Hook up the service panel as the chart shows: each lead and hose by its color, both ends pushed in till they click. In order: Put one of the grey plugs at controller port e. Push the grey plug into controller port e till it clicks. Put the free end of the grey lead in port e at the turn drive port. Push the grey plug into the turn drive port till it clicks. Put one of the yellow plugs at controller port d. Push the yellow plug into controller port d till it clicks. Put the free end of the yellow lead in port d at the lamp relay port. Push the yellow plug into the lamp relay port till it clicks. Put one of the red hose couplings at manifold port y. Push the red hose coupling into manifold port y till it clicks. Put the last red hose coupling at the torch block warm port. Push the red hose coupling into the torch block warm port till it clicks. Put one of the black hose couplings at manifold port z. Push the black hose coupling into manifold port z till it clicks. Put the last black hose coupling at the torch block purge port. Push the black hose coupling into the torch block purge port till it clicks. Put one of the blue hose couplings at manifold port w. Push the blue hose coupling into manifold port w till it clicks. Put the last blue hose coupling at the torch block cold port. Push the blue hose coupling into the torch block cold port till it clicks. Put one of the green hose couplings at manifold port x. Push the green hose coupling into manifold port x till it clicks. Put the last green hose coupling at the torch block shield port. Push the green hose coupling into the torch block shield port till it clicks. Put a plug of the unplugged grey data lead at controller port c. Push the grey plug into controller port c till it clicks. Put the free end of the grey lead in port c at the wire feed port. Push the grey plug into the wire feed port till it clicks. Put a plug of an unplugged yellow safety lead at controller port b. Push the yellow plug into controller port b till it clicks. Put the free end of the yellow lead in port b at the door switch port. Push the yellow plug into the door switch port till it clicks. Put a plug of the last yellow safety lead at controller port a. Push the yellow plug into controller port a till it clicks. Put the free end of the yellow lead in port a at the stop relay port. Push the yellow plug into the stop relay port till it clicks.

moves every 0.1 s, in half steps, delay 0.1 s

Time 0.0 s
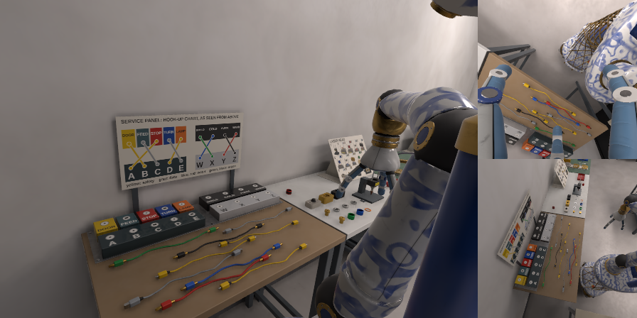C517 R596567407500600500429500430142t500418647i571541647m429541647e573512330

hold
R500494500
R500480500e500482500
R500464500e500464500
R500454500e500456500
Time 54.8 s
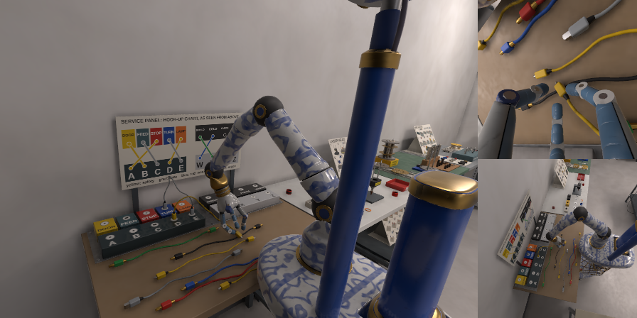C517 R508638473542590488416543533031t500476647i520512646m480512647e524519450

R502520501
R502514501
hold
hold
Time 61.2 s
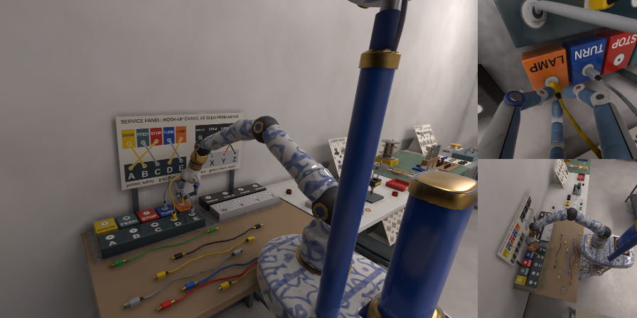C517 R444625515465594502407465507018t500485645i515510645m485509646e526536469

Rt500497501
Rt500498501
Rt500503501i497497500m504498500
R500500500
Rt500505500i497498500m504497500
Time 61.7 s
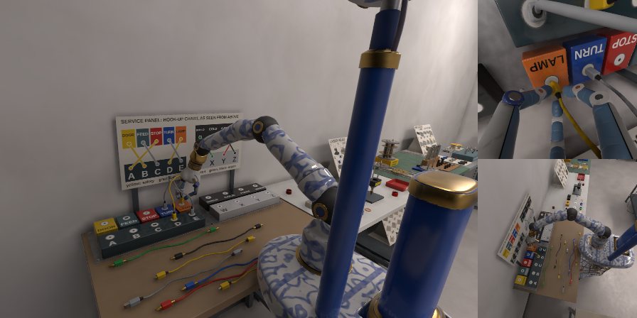C517 R444625515465594502407465507016t500485647i514508646m486508647e526536468

Rt500505500i496498500m504497500
Rt500505500m504497500
Rt500505500i496498500m505498500
Rt500499500i496498501m501500500
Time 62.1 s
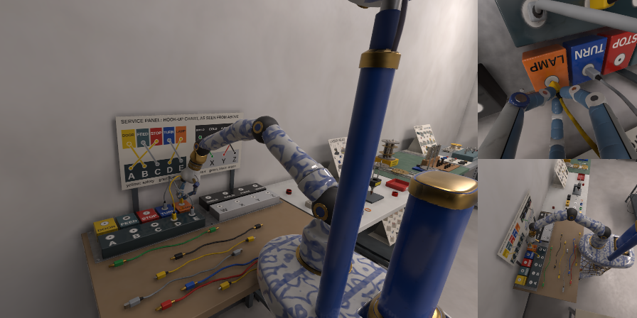C517 R444625515465594502407465507008t500489647i511507647m489506648e526536468

Rt500503498i497498498m505497497
Rt500509495i490494493m512492492
Rt500513494i486492491m516491490
R501506498t500510496i489494494m513493493
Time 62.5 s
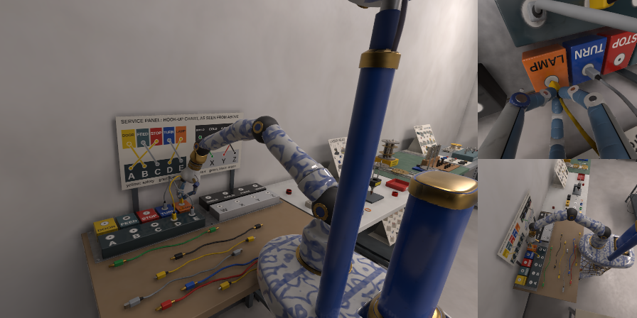C517 R444625515465594503407465507004t500492646i510505646m490506647e526536468

R503512499t500505498i493496497m509495496
R503520499
R504526501
R506528499
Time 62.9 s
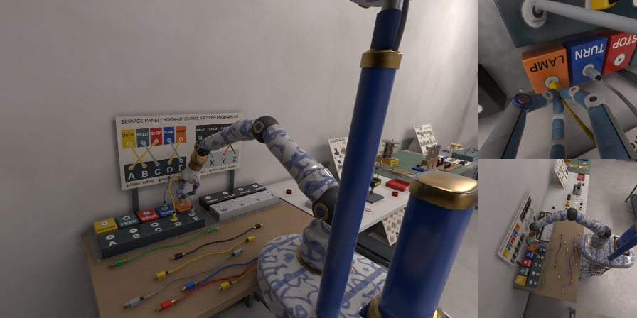C517 R444625515464593503407464506005t500495645i510508647m490509648e526536469

R508528498
R510528499
R509528501i492492495
R509528501
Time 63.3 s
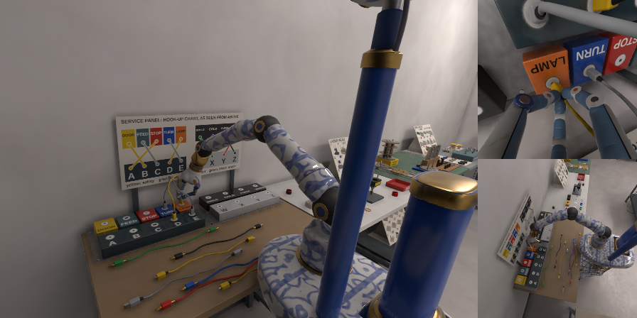C517 R444626515463593503407463506006t500496644i511511647m491512648e527535469

hold
hold
hold
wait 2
R499502502500500500500
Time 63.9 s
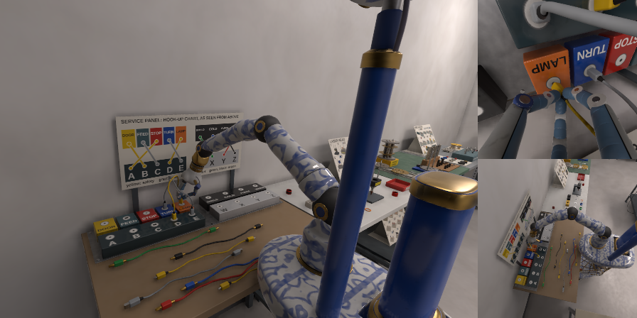C517 R445626515462593503408462506007t500496644i512512647m491512648e527535469

hold
hold
hold
hold
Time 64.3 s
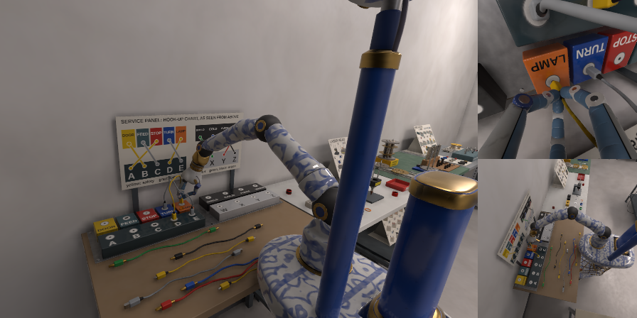C517 R444625516462592504408462506004t500495644i511507647m491507647e528535469

R500504500
R500502500t500498500i494496497m505495496
R500502500498500506500t500492502i500500499m499500498
R500502500500500514500t500487502i505503500m494503499
R496500502501500517500t500488502i506504500m493505500
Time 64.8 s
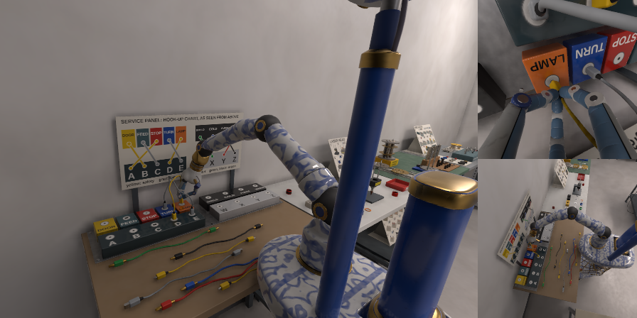C517 R444625516459591503409459506007t500490645i511506646m490505646e530534470

R494500501501500517500m494504501
R497500501499500512500
hold
hold
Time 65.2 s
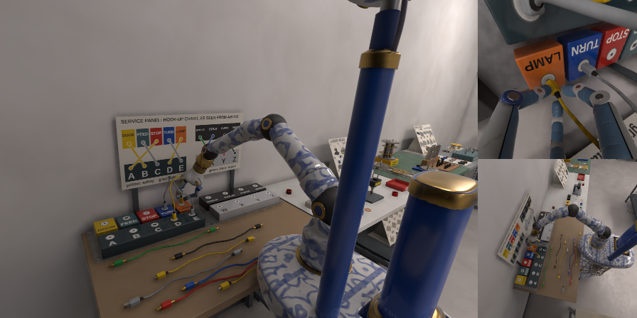C517 R443625516450587503414450506022t500481647i517509646m484510647e533534472

hold
Rt500503500i498499500m502498500
R500500500t500505500i496498500m504497500
Rt500505500m505497500
Rt500500499i496498500m505498500
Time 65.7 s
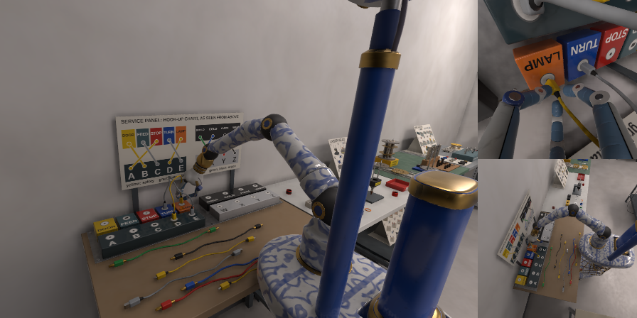C517 R443625516450587503414450506017t500484647i515508646m486508647e533534472

Rt500499500i496498500m505497500
Rt500499500i496498500m505497500
Ri496498500m505497500
Ri496497500m505497500
